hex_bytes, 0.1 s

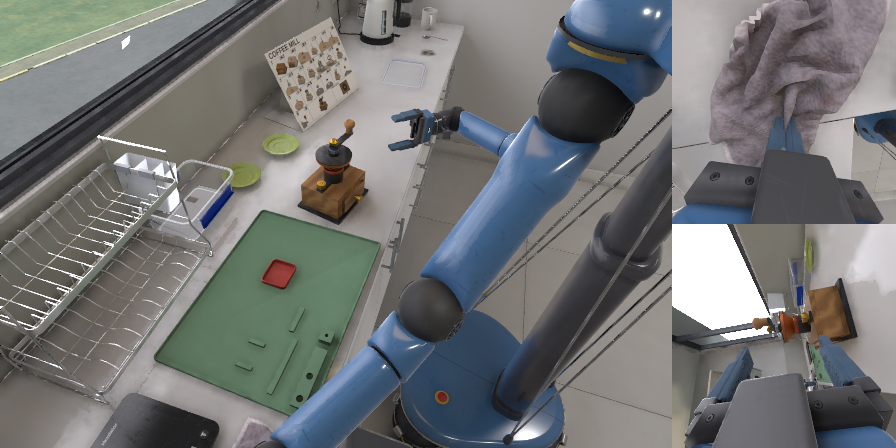R 189 728 1108, -93 0 -38, 0 100 0, 94. L -82 867 155, 0 100 0, 67 0 74, 4. Base. Camera 1737, 1 71 70, 100 -1 0

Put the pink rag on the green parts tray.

80080080080080080000E7F88007AF800800800FFF800800800
